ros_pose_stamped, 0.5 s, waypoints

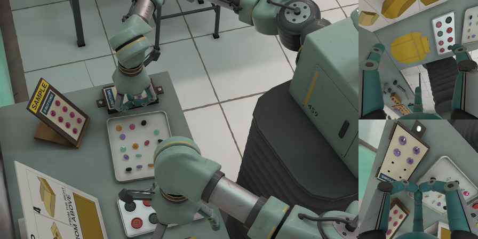R 415 -353 54, 0 0 -100, 14 99 0, 4, tips 0 -10 132, 9 5 132, -9 5 132. L 524 60 241, 0 0 -100, 0 -100 0, 142, tips 0 82 147, 71 -41 147, -71 -41 147. Base. Camera 781 456 1331, -29 -46 -84, -88 48 4
right_pose: {position: {x: 0.4152, y: -0.3530, z: 0.0541}, orientation: {x: -0.070, y: -0.998, z: -0.001, w: 0.002}}
right_gripper: {position: 0.0040}
right_thumb: {thumb_x: 0.0000, thumb_y: -0.0095, thumb_z: 0.1321}
right_index: {index_x: 0.0088, index_y: 0.0052, index_z: 0.1323}
right_middle: {middle_x: -0.0088, middle_y: 0.0051, middle_z: 0.1325}
left_pose: {position: {x: 0.5241, y: 0.0596, z: 0.2405}, orientation: {x: -1.000, y: 0.000, z: 0.001, w: 0.001}}
left_gripper: {position: 0.1421}
left_thumb: {thumb_x: 0.0000, thumb_y: 0.0820, thumb_z: 0.1466}
left_index: {index_x: 0.0711, index_y: -0.0410, index_z: 0.1465}
left_middle: {middle_x: -0.0711, middle_y: -0.0410, middle_z: 0.1465}
base: {forward: 0.0000, left: 0.0000, turn_left: 0.000}

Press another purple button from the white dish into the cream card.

right_pose: {position: {x: 0.4694, y: -0.3001, z: 0.0516}, orientation: {x: 0.119, y: -0.993, z: -0.003, w: 0.001}}
right_gripper: {position: 0.0000}
right_thumb: {thumb_x: 0.0000, thumb_y: -0.0039, thumb_z: 0.1304}
right_index: {index_x: 0.0011, index_y: 0.0009, index_z: 0.1288}
right_middle: {middle_x: -0.0010, middle_y: 0.0004, middle_z: 0.1289}
left_pose: {position: {x: 0.5241, y: 0.0593, z: 0.2405}, orientation: {x: -1.000, y: 0.000, z: 0.001, w: 0.001}}
base: {forward: 0.0000, left: 0.0002, turn_left: 0.000}
